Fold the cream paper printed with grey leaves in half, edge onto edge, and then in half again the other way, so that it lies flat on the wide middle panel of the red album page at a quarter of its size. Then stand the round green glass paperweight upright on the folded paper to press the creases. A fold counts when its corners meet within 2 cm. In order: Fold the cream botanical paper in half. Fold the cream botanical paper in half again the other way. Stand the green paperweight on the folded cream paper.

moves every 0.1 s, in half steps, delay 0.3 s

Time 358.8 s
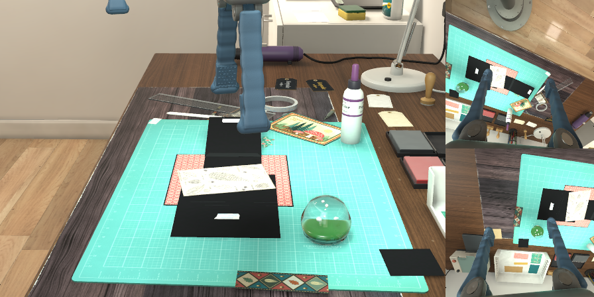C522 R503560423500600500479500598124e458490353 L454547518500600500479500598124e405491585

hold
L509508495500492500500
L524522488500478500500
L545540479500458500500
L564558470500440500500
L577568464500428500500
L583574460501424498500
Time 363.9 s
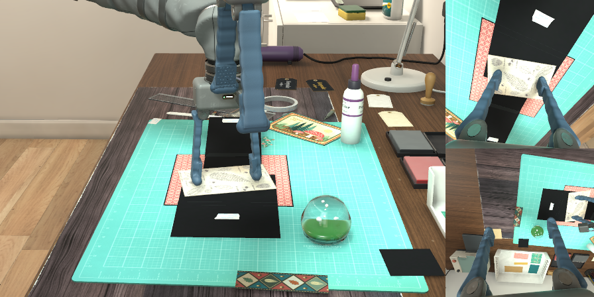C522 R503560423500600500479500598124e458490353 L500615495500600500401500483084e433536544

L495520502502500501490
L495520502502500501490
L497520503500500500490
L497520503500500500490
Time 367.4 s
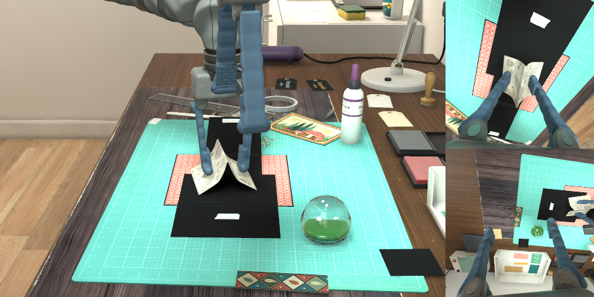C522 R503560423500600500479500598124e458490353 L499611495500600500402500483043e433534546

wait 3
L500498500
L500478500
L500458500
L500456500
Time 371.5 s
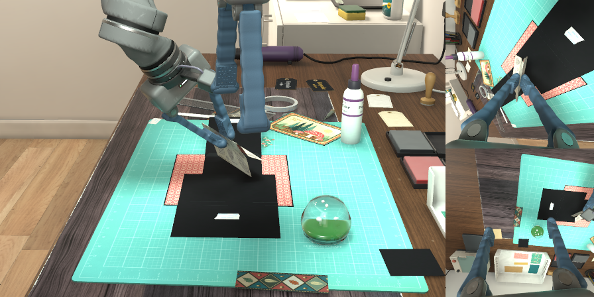C522 R503560423500600500479500598124e458490353 L499598495550578537433562458001e442509542

L487550488522494472500e519518359
L488548487517498479500e508532385
L490538487513500484500e502534415
L492524493508500490500
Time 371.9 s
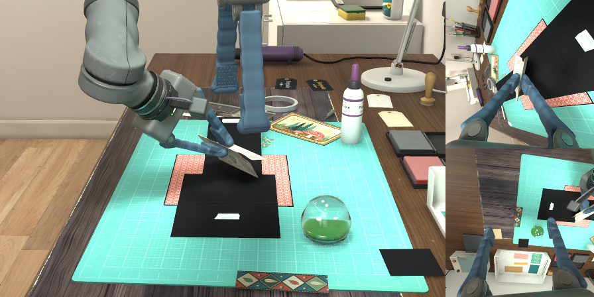C522 R503560423500600500479500598124e458490353 L499602495560562550452578461001e448501520

hold
hold
hold
hold
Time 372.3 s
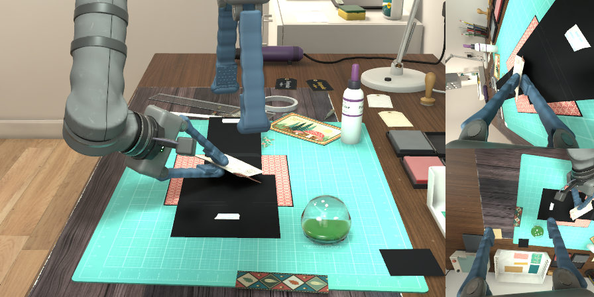C522 R503560423500600500479500598124e458490353 L497609493566551555461586467001e449506504

L500500500500500500524
hold
hold
hold
hold
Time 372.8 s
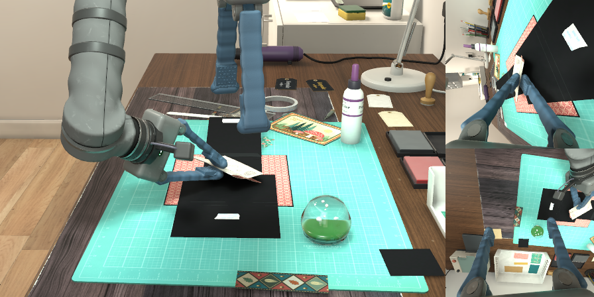C522 R503560423500600500479500598124e458490353 L497609493566550556462587468001e449507503

hold
hold
hold
L498498499491500511510
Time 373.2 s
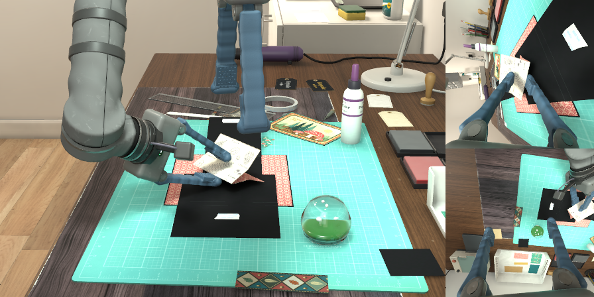C522 R503560423500600500479500598124e458490353 L497609493566550556462587468026e449507503

L496496498480500522500
L494492498467500538500
L493488495456500549500
L492480493450500555500
L491470490446500558500
L491452490445500560500
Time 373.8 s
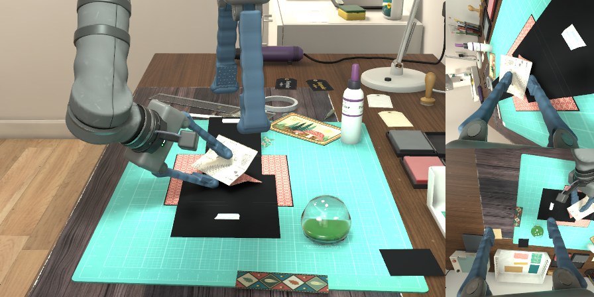C522 R503560423500600500479500598124e458490353 L496609493560561551453579461036e449503511

L492438488448504559500
L497440490460520551500
L500454494474540537500
L503472499488560525500
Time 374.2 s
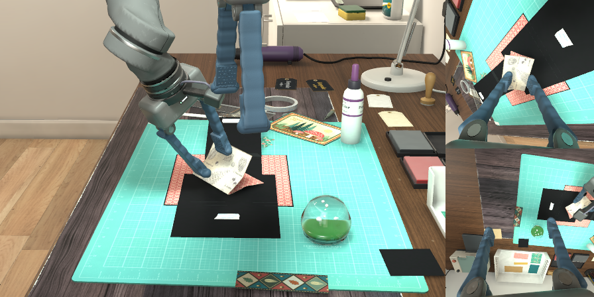C522 R503560423500600500479500598124e458490353 L495605492534589530432546443036e445497534

L503480503495570517500
L505486504497576512500
L505490504500578511500
L507492505500578511500
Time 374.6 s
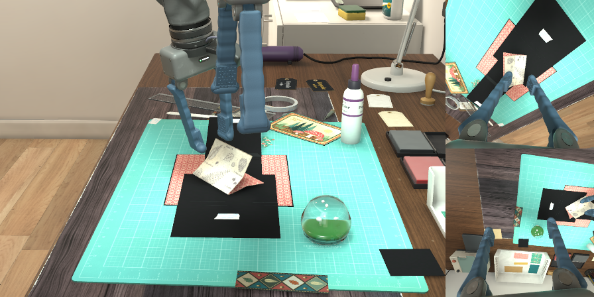C522 R503560423500600500479500598124e458490353 L494596491514598510414517452036e441494544

L507492505501580509500
L506490507501578509500
L504490506501580509500
L507490505501578509500
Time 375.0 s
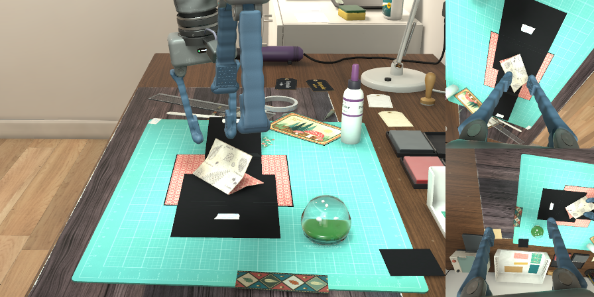C522 R503560424500600500479500598124e458490353 L495594492510599504401511494036e440492546

L507492505500578511500
L505492504501570509500
L505492504501562509500
L503494503501550507500
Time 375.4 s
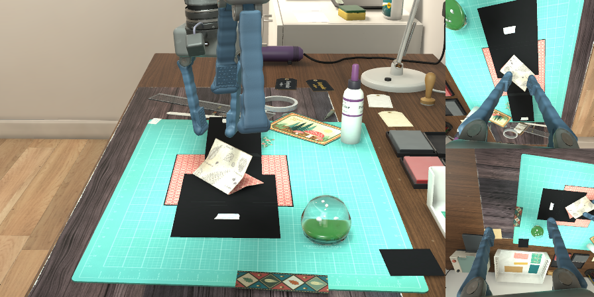C522 R503560423500600500479500598124e458490353 L496593493506600501408505539036e440491546

L503496503500538504500
L501498503501522503500
hold
hold
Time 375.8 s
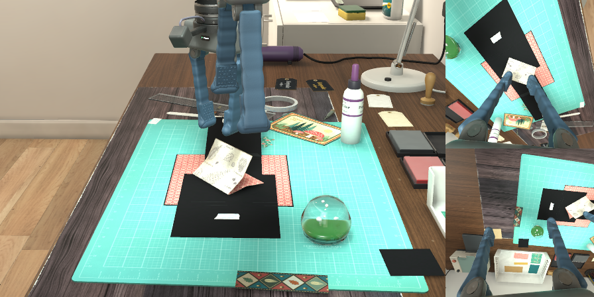C522 R503560423500600500479500598124e458490353 L497591493501600500429501570036e440491544

hold
hold
L491510496500504500540
L481522492500510500540
